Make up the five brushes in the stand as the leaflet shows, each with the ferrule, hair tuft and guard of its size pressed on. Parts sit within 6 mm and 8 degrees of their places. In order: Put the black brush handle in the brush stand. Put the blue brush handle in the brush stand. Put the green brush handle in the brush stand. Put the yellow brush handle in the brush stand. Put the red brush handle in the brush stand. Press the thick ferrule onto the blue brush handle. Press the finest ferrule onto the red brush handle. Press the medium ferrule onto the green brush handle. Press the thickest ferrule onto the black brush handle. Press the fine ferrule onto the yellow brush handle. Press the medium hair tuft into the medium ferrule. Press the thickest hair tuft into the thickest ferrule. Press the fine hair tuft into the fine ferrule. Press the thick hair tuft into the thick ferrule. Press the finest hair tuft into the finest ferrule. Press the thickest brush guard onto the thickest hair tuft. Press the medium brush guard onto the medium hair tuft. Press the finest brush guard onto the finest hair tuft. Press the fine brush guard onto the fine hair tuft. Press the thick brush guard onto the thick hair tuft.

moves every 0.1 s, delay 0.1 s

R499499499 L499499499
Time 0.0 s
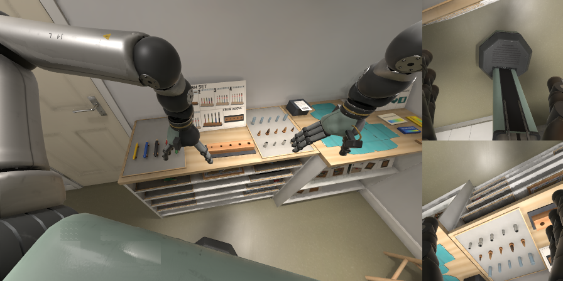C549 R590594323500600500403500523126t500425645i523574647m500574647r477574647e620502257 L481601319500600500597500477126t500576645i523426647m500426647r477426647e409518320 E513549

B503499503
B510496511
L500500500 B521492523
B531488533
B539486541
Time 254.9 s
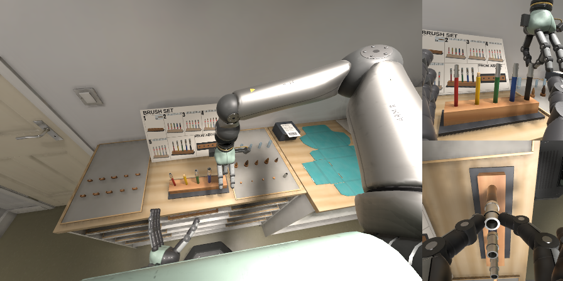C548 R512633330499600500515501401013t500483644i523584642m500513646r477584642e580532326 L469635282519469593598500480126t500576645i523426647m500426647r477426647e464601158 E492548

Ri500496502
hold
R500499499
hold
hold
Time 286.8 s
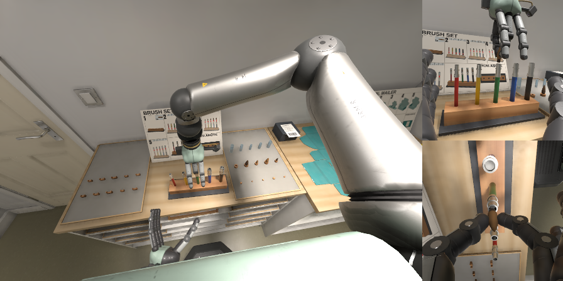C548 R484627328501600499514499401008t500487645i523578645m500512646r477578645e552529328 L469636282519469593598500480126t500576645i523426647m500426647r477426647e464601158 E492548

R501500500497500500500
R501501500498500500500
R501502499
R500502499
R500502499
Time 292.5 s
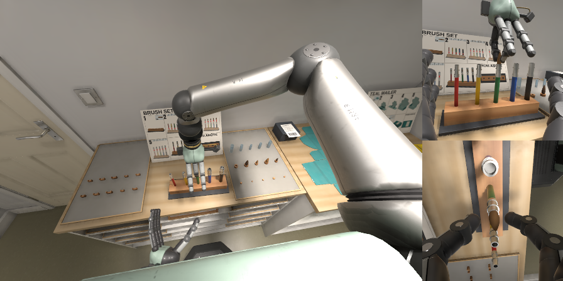C548 R485630328501600494514494401028t500476645i523602629m500522647r477602629e552532328 L469636282519469593598500480126t500576645i523426647m500426647r477426647e464601158 E492548

R500495499e498493498
R500490499m500502500r500501499e498485496
R500485498
R502482499e501484495
R505482501501500500500
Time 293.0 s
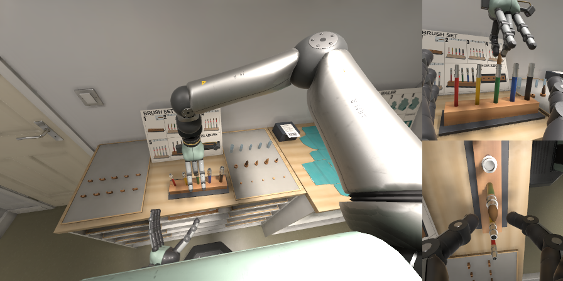C548 R485626328501600494514494401032t500474645i523602629m500524647r477601630e552528327 L469636282519469593598500480126t500576645i523426647m500426647r477426647e464602158 E492548

R514484504502500500500
R532487509504500501500
R546492515504499501500
R550496519
R547499521501500500500
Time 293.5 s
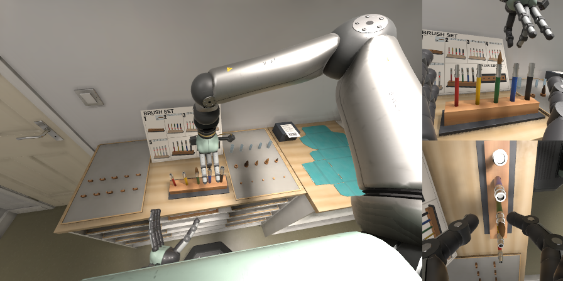C548 R500620334500600499515499401032t500474645i523602629m500524647r477601630e565522325 L469636282519469593598500480126t500576645i523426647m500426647r477426647e464602158 E492548

R543500521e536499491
R542500520
R540500519
R539503518
R538512517
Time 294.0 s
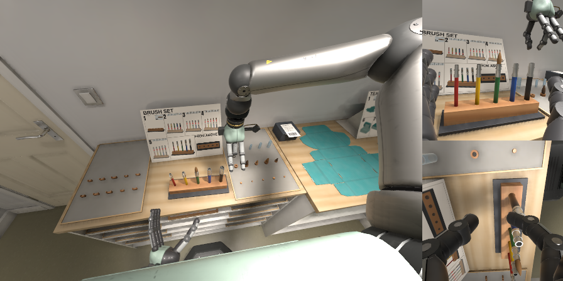C548 R523619345500600500515500401032t500474645i523602629m500524647r477601630e586522320 L469635282519469593598500480126t500576645i523426647m500426647r477426647e464601158 E492548

R538521517
R535529518
R532535516
R528539513
R524542510
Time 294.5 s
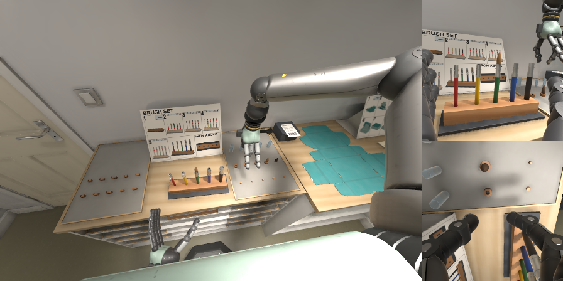C548 R542635355500600500515500401032t500474645i523602629m500524647r477601630e597530318 L469635282519469593598500480126t500576645i523426647m500426647r477426647e464601158 E492548

R518544508
R513543506
R507538504
R502531501
R500525499
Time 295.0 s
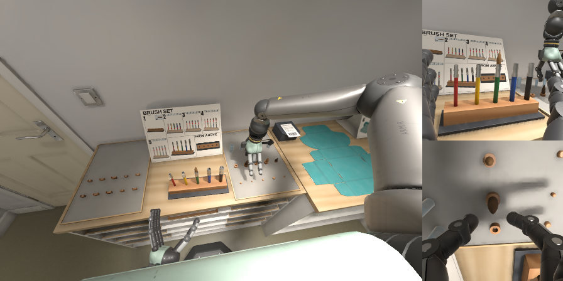C548 R550658359500600500515500401032t500474645i523602630m500524647r477601630e598544320 L469635282519469593598500480126t500576645i523426647m500426647r477426647e463601158 E492548

R499520498
R499514498
R499508498
R500503498
hold
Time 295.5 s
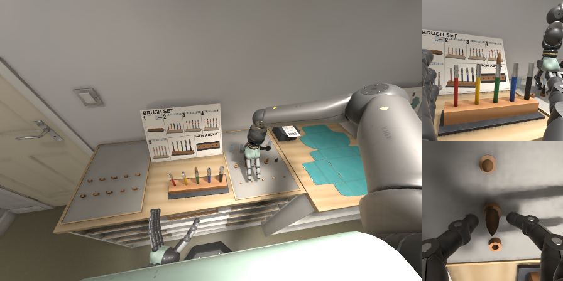C548 R550667358500600500515500401032t500474645i523602630m500524647r477601630e597550322 L469635282519469593598500480126t500576645i523426647m500426647r477426647e464601158 E492548

R500499499
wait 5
R498498499
hold
hold
hold
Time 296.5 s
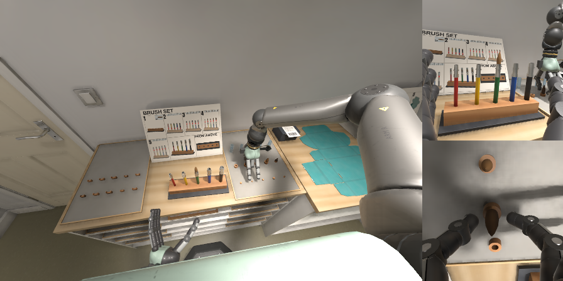C548 R550666359500600500515500401032t500474645i523602630m500524647r477601630e597550322 L469635282519469593598500480126t500576645i523426647m500426647r477426647e464601158 E492548

hold
R499499500
R499498500
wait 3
Rt500505500m500496500
Rt500506500m500495500
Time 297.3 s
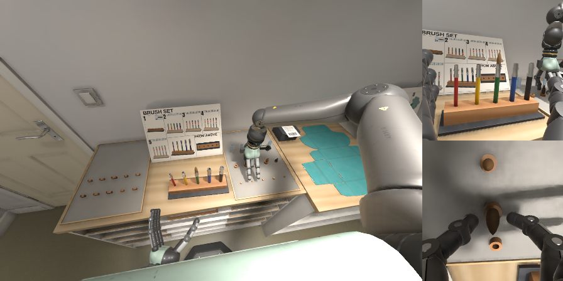C548 R550666359500600500515500401032t500474645i523602630m500524647r477601630e597550322 L469635282519469593598500480126t500576645i523426647m500426647r477426647e464601158 E492548

Rt500506500m500495500
Rt500506500m500495500
Rt500506500m500495500
Rt500506500m500495500
Rt500506500m500495500
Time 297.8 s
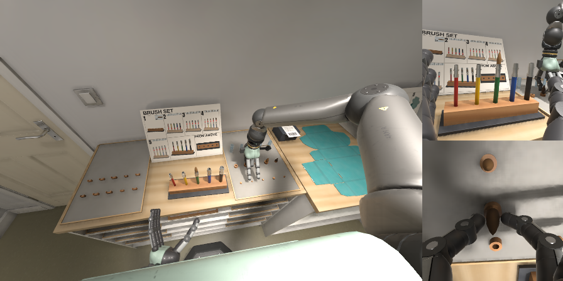C548 R550666359500600500515500401016t500483645i523602630m500517647r477601630e597550322 L469635282519469593598500480126t500576645i523426647m500426647r477426647e464601158 E492548

Rt500502499m500499499
R499499499t500504498m500494498r500501499
Rt500507497i500497503m500489496r500498502
Rt500508497i500493506m500487495r500494505
Ri500492506r500492506
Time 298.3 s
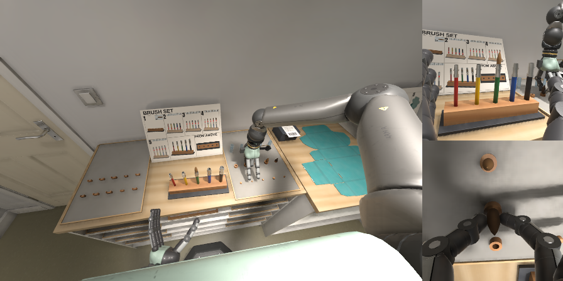C548 R550666359500600500515500401012t500485645i523601631m500515647r477600632e597550322 L469635282519469593598500480126t500576645i523426647m500426647r477426647e464601158 E492548

Ri500493506r500492506
Ri500494505r500493505
Ri500493504r500493504
Ri500495503r500494504
Rr500495503
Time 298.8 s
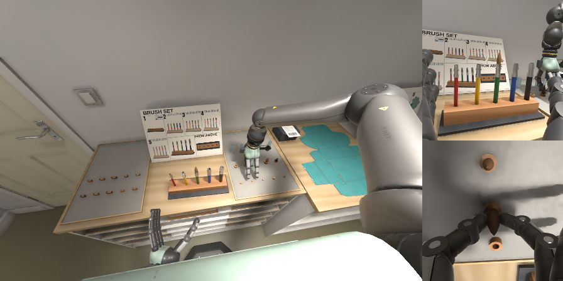C548 R550666359500600500515500401012t500485645i523588640m500515646r477588640e597550322 L469635282519469593598500480126t500576645i523426647m500426647r477426647e464601158 E492548

Rr500494503
Rr500497502
Rr500497501
Rr500497501
Rr500498501
Rr500497501
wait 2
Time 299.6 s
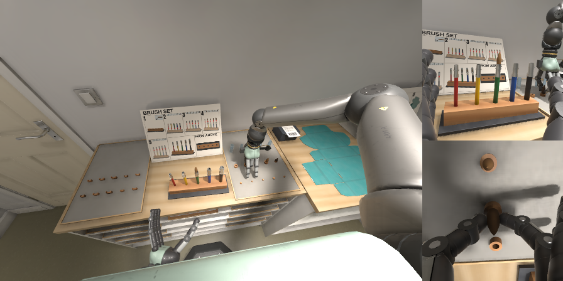C548 R550666359500600500515500401012t500485645i523584643m500515646r477579645e597550322 L469635282519469593598500480126t500576645i523426647m500426647r477426647e464601158 E492548

hold
R499498499
R500495499
R500492499
R499488498
R497482497
R493471494
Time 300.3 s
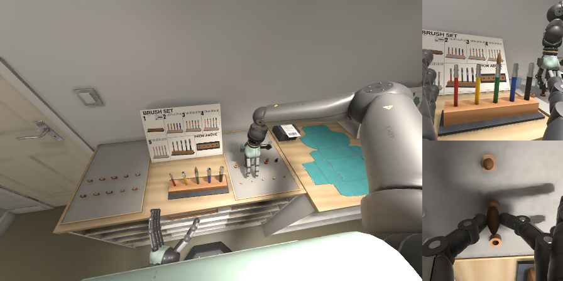C548 R550663359500600500515500401012t500485645i523584643m500515646r477578645e598548321 L469635282519469593598500480126t500576645i523426647m500426647r477426647e464601158 E492548

R488460491
R483454488
R480454487
R478458484
R477463482e491479500
